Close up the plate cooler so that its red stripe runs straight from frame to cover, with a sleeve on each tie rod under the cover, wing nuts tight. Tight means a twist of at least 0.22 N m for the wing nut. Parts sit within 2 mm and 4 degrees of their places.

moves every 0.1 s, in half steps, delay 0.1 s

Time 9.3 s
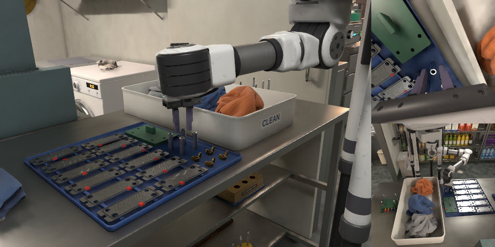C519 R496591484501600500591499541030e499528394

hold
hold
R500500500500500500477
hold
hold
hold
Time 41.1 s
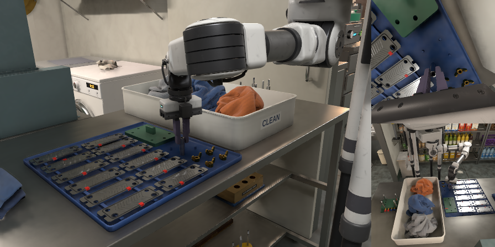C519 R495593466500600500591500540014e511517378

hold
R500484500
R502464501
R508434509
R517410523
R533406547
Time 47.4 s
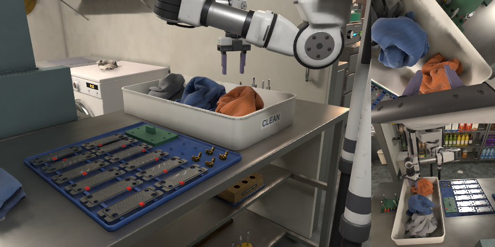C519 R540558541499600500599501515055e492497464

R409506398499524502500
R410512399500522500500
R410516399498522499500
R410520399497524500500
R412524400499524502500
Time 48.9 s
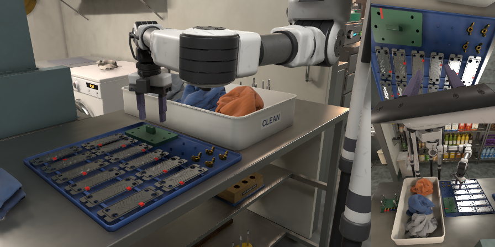C519 R473575462500600501589500454055e510520379

R412532403499524502500
R412532403499524502500
R414532407500524500500
R420534412500522500500e503520497
R438536434499518502500
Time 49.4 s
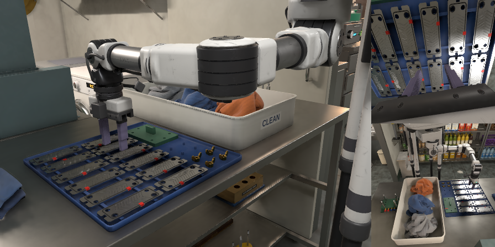C519 R450584437501600500577500436055e515523374

R461536459499512502500
R482520484
R495510496499502502500
hold
hold
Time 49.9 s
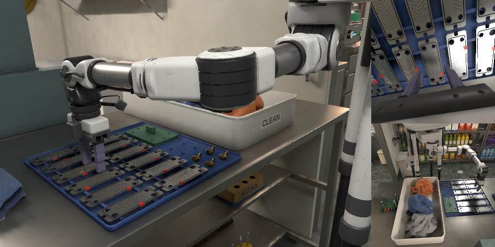C519 R441591427500600500571500429055e515527374

hold
hold
R499498502
hold
R499500502
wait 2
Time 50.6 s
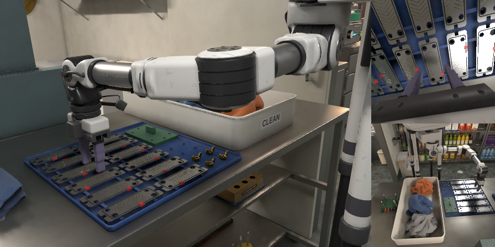C519 R441591427500600500571500429055e515527374

hold
R500530500
R500556500
R500552500
R500528500
hold
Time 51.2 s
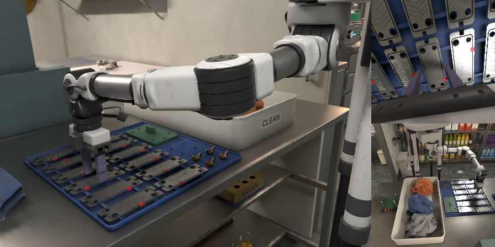C519 R441599427500600500571500429055e515531375

R501504498
hold
R500500500500500500482
hold
hold
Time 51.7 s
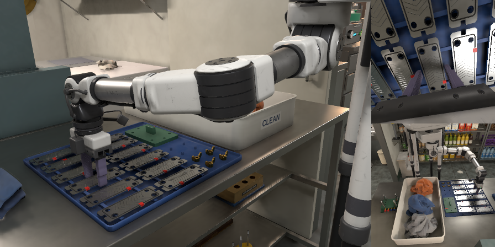C519 R441601427500600500571500429055e515532375

hold
hold
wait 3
R506470505
R515440516
R539426547
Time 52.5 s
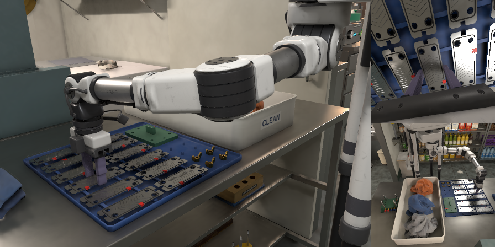C519 R442599427500600500571500429049e515531374

R561434576
R577446595
R581454599e483482517
R584458601e476484524
R584460601e471482531
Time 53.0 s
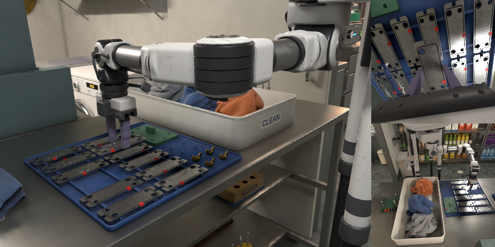C519 R457583446499600499571500429049e514522375

R584460601e466482537
R584460601
R584460601
R583460600
R581460602
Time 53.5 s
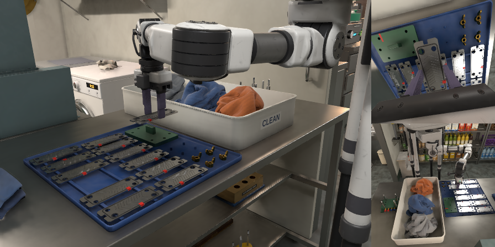C519 R478572472499600499571500430049e504517386

R583462603
R584462601
R584464601501498498500
R584470601
R584476604
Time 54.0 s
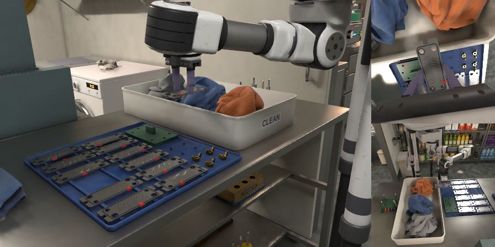C519 R499562499500600499571500430049e492508409

R586482606
R586488606
R586494606
R586498606
R586500606
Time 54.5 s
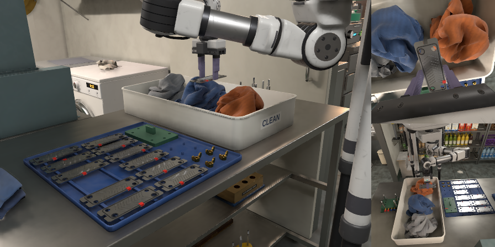C519 R521558526500600499572499430049e487502443

R586500606
R586504606
R586510606
R584516604500498500500e557514620
R584520604e566522617
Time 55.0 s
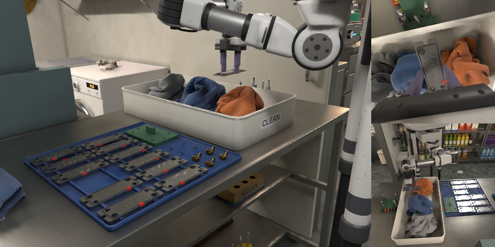C519 R543559554500600499572499430049e496500477

R583528603
R581532602
R578540599
R575544594
R558542574
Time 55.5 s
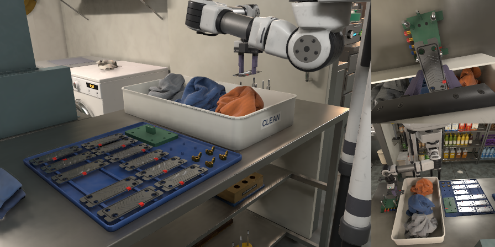C519 R565566581500600498572499431049e515506506

R538534551
R515520526
hold
R499500502
hold
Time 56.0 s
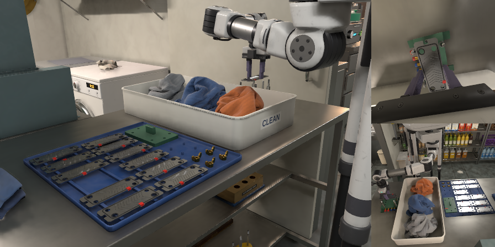C519 R574573592500600499572499431049e526510516

R500502500
R500516500
R498530499
R500532500
R499528502
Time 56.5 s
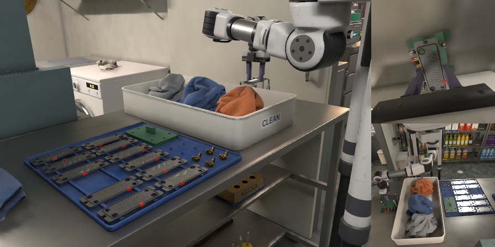C519 R574577592500600499572499431049e526512516

R500542500
R498564499
R500576500
R500572500
R500548500
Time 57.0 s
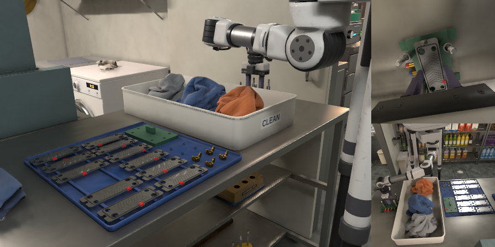C519 R574591592500600499572499431049e526519517

R500522500500500500514
R499504502500500500507
hold
hold
hold
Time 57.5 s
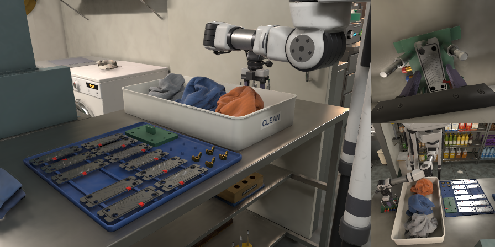C519 R574596592500600499572499431059e526522517

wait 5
R500500497
hold
hold
hold
R500470500
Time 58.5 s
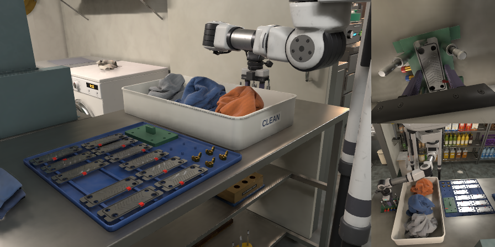C519 R574596592500600499572499431056e526522517

R497436497
R484402488
R464392474
R439402458
R418422442
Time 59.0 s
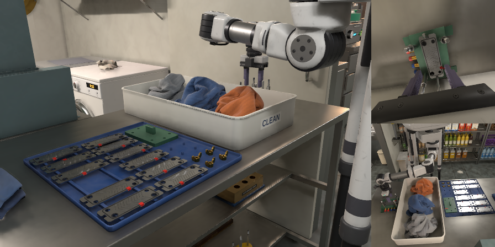C519 R570578589500600499572500431056e522513514

R403442432
R395454428500502500500
R394466424
R392474426
R391480425
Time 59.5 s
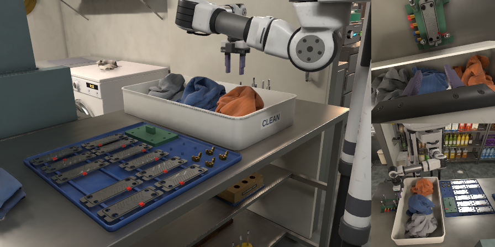C519 R546563572500600500572500430056e503503492

R391484425498502499500
R391488425
R391490425
R391494425499502502500
R389502423
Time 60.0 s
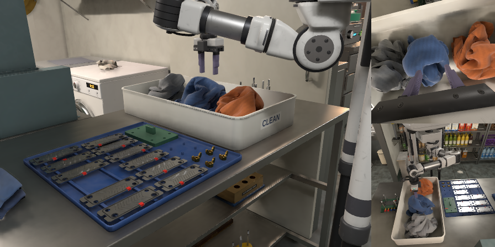C519 R518559552501600500571499430056e491502466

R391512425
R392520426
R394528427
R394534427500502500500
R395538426
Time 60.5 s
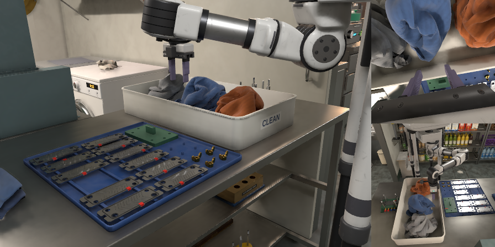C519 R490562533500600500570499429056e487505442

R395540428
R395540428
R395542428499502502500
R395542428
R395542428
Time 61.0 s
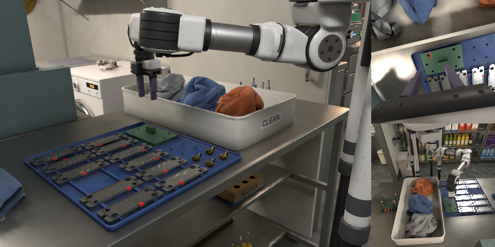C519 R463573513501600500569499428056e487512426

R395540428
R397540427
R400542430502502501500
R406544435
R430544453
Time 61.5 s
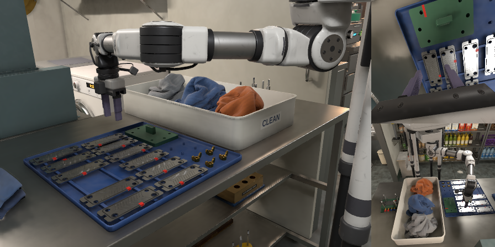C519 R437584494501600500569499427056e488519420

R455540472
R481524489
hold
hold
hold
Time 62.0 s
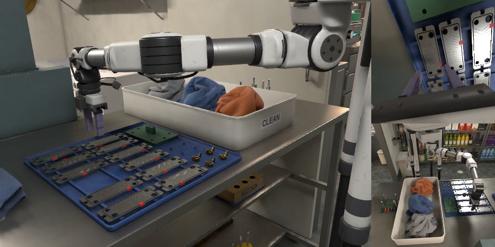C519 R426592487500600500568500427056e487523420

R500500500
R499516502
R499542502
R500554503
R500540500
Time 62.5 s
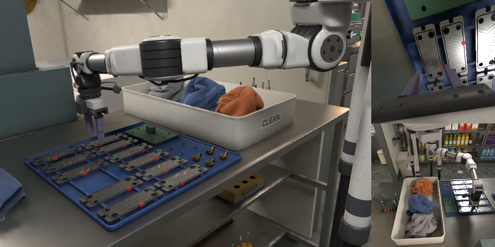C519 R426597487500600500568500427056e487525421

R500518500
hold
hold
R500500500500500500482
hold
R500500500
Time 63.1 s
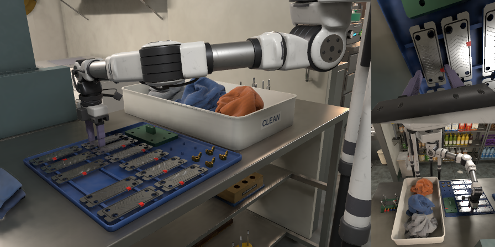C519 R426601487500600500568500427056e487528421

hold
hold
hold
R505470504
R515440510
R540418527e503464487
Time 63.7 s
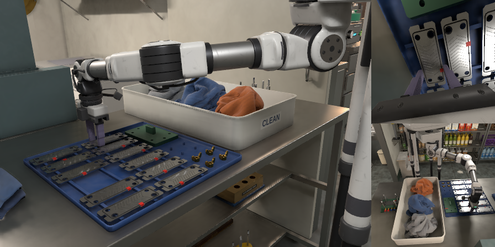C519 R427599487500600500568500427049e487527421

R569418546
R587426559
R596434564
R599438566
R599438569498498499500
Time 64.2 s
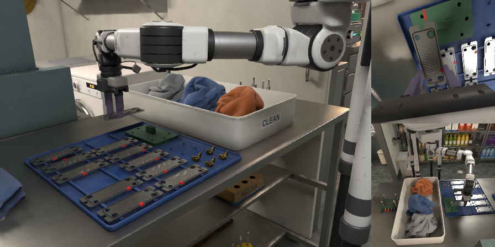C519 R444579499499600500568500427049e488517420

R600438568
R600440568
R600444568501498498500
R602450569
R603460570
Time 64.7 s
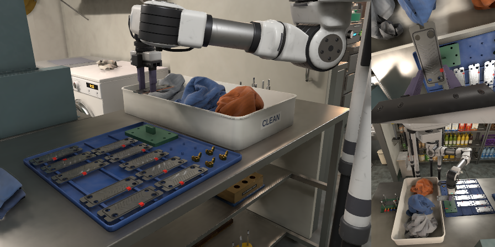C519 R469564517500600499569500428049e487507428

R606472573
R609484575500498500500
R609494575
R609500575
R609502575
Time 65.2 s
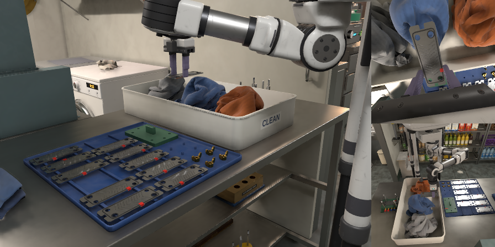C519 R499557538499600499570500429049e488501451

R611504574501498498500
R611504574
R609506575
R608510574500500500500
R608516574500498500500
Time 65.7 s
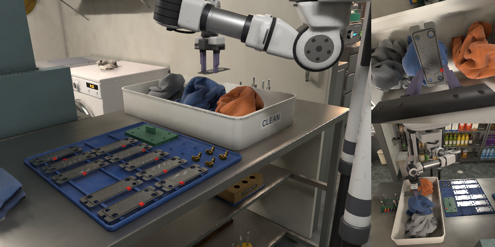C519 R525558556500600499571500430049e493500471

R608524574
R606530573
R605536572
R602540569
R594540565501498498500
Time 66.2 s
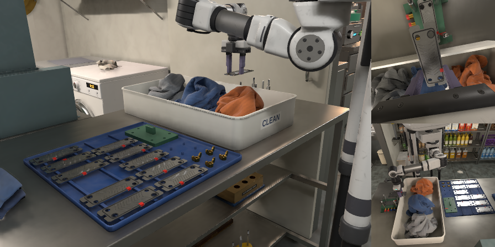C519 R552565575500600499572499430049e507503497

R575536551
R549532535
R524518518
hold
hold
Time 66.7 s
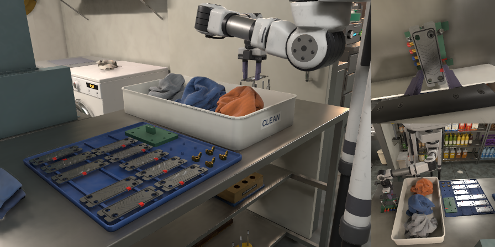C519 R569573587500600499572499431049e520508511

hold
R500516500
R500530500500498500500
R500532500
R500526500
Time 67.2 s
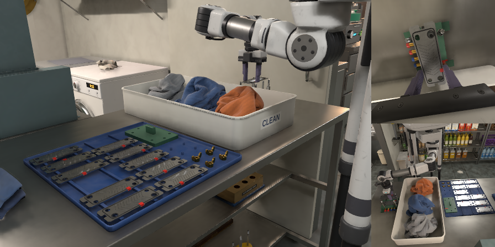C519 R569576587500600499573499431049e520510512

R501540498
R500560500
R500570500
R500566500
R500544500
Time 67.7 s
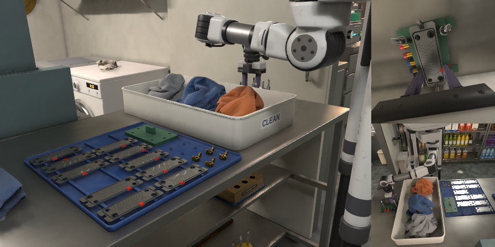C519 R569589587500600499573499432049e520516512

R500522500500500500514
R500506500500500500505
hold
hold
hold
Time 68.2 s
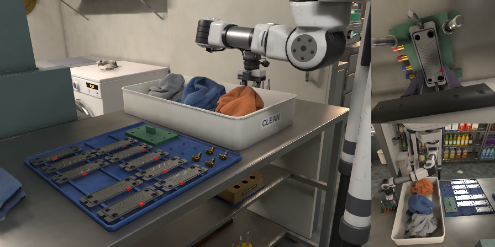C519 R569595587500600499573499432055e520519513

hold
hold
hold
R500468500
R498432499
R497394497
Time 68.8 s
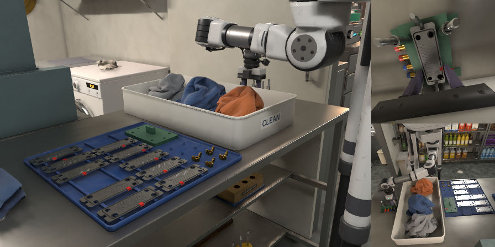C519 R569591587500600499573499432054e520518513

R492378491
R474382469
R452402443
R431434417499500502500
R420462402e422478404
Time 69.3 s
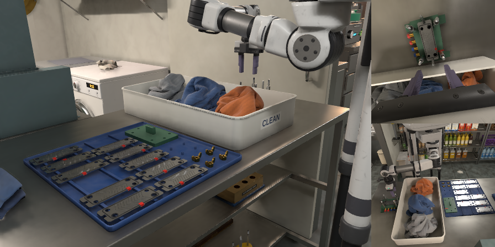C519 R562563579500600500573500432054e514503505

R414482394
R413490393
R417492391500502500500
R419496388
R421498387
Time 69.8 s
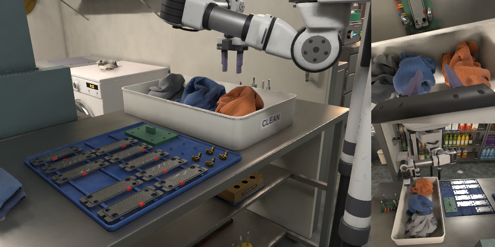C519 R541558551499600500572501431054e496499477

R422500385
R427502382
R431506380
R434512380
R438522378497502500500
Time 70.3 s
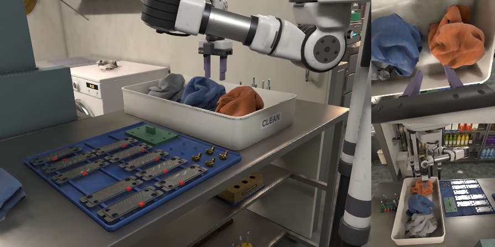C519 R523559521500600500572501431054e488500441

R444530378
R448538379
R454542379
R457542378
R459540375
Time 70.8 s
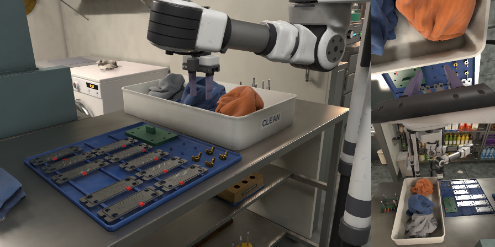C519 R508568486500600500572500430054e498509396

R462540375
R468540375
R468540375e607538391
R471540375498502499500
R471540375
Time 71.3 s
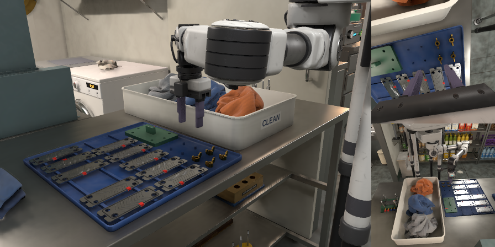C519 R501578457500600500571500430054e519517371

R472542376
R477542383
R483542412
R489540446
R494526476
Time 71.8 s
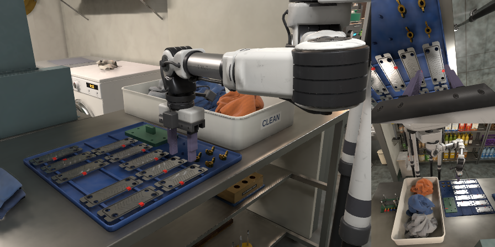C519 R495589429500600500571500429054e546523356

hold
hold
hold
hold
R512526489497500497500
R521548479492500493500
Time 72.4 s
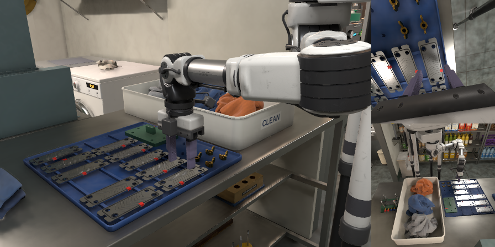C519 R495591427500600500571500430054e549524355

R517544483
R505526494
R500512500
R497504503
R495504506e492510503
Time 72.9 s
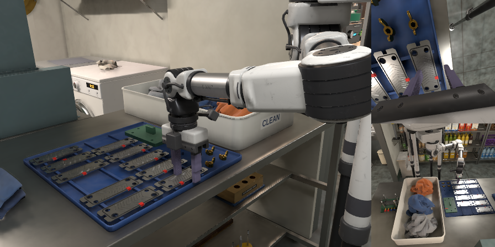C519 R498599425503600496571496430053e550526355

R491504508
R492504506
R497502503
R499492502
R497484503
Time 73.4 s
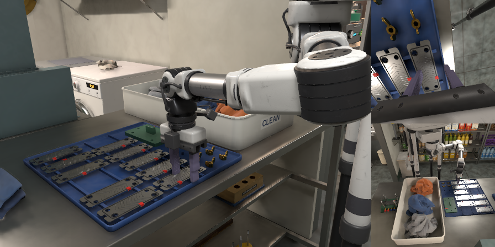C519 R497599426503600496571496430053e548527355

R490484512503500503500
R482490518508500507500
R484496515
hold
hold
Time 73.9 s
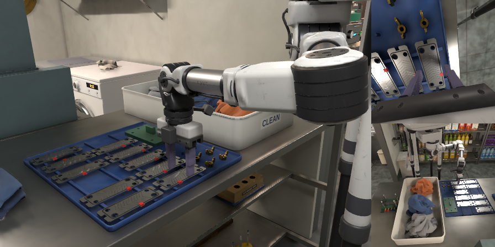C519 R494596428500600500571500430054e547527356

hold
R500510500
R500518500
R499520502
R500516500
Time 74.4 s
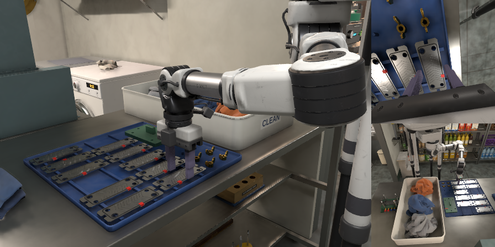C519 R494598429500600500571500430054e547528356

R500510500
hold
hold
R500500500500500500484
hold
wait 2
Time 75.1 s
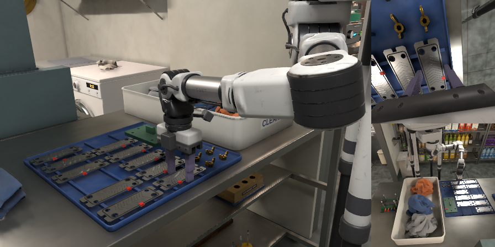C519 R494600429500600500571500430053e546529356

hold
hold
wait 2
R500470506
R504442517
R512426547
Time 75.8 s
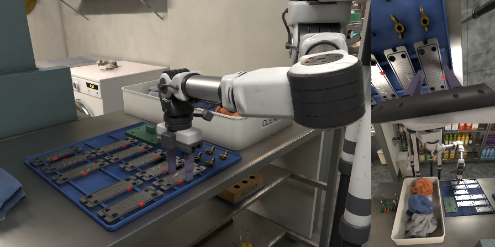C519 R494598429500600500571500430049e546528356

R519426582e431478528
R523434605500500500500
R527442613
R527446616
R530446615
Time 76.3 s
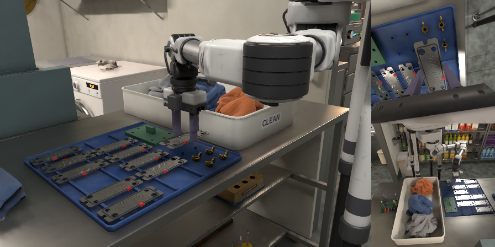C519 R498580450500600499571500430049e528521364

R531448617
R533448615
R534448614
R537448614
R541454615
